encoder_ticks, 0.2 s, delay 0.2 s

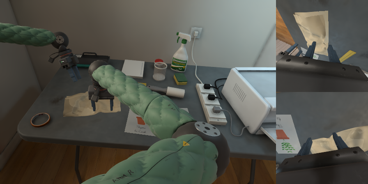R joints 73 5 -96 88 72 -81 32, 666 246 74, 0 0 -100, -81 59 0, 70. L joints 39 75 -56 101 104 -64 -33, 667 496 109, 5 -50 -86, 73 60 -31, 40. Torso joints 685. Camera 348 -307 685, 55 55 -63, 74 -67 6
2875,2100,952,3052,2871,1121,2413,70,2497,2906,1407,3200,3235,1322,1675,40,685

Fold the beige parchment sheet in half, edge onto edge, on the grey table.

2874,2100,952,3051,2871,1121,2413,70,2506,2907,1381,3236,3191,1309,1533,52,686
